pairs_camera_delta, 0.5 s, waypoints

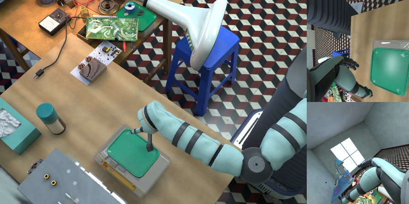R 246 -422 959, -99 9 13, -3 -90 43, 81, tips 13 -10 103, 18 89 104, 3 89 105. L -33 91 1089, -62 28 73, -73 12 -67, 68, tips 13 0 105, 18 -80 106, 4 -80 105. Camera 1254, -4 -45 -89

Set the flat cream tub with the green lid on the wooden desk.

R: position x=+0 y=+0 z=+0 | L: position x=-12 y=+50 z=+68 rotation rx=+3.8 ry=+1.6 rz=-27.3 grip=+1 thumb thumb_x=+0 thumb_y=+1 thumb_z=+0 index index_x=+0 index_y=+0 index_z=+0 middle middle_x=+0 middle_y=+0 middle_z=+0
